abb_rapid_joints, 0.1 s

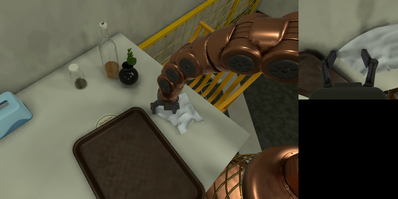R joints -8 13 -7 25 17 14 45, 555 128 9, 2 2 -100, -66 -75 -3, 74. Torso joints 506. Camera 349 450 718, 35 -38 -86, -70 -71 4
MoveAbsJ [-8.3,13.2,-6.8,24.5,17.4,13.8,45.4], vmax, fine, tool0;
g_MoveTo 73.8;
Set_torso [505.6];

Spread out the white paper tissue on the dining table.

MoveAbsJ [-8.4,13.1,-6.6,24.6,17.4,13.6,45.1], vmax, fine, tool0;
g_MoveTo 73.2;
